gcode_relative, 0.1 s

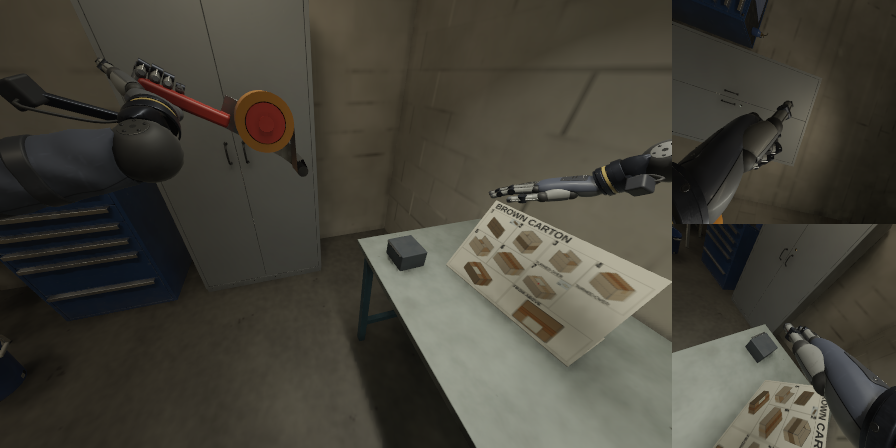R 583 -508 1131, 11 7 -99, 79 60 13, 29, tips 55 104 75, 27 143 97, 4 153 102, -18 145 98, -40 123 85. L 614 264 1465, 64 -14 75, -62 -68 40, 0, tips 65 -95 80, 22 -42 66, 5 -40 66, -11 -38 65, -28 -41 69. Base. Head -3 34. Camera 139 -4 1436, 83 -5 -56, -5 -100 0

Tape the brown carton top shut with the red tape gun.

T1 G91 G1 X-0.1 Y-0.4 Z-0.1 A0.0 B0.0 C0.0 S29.6
T2 G91 G1 X0.1 Y-0.5 Z0.0
M100 (base) -2.2 0.0 -1.8
